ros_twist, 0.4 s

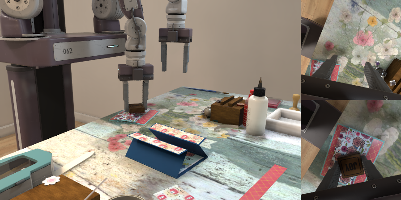R 294 43 33, 0 -1 -100, 67 74 -1, 51. L 348 210 147, 0 0 -100, 97 23 0, 68. Camera 847 -692 315, -54 80 -27, 83 56 0

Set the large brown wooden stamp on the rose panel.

right_twist: {linear: {x: -0.004, y: 0.005, z: -0.028}, angular: {x: 0.00, y: 0.00, z: 0.00}}
right_gripper: {position: 0.044}
left_twist: {linear: {x: 0.000, y: 0.000, z: 0.000}, angular: {x: 0.00, y: 0.00, z: 0.00}}
left_gripper: {position: 0.068}
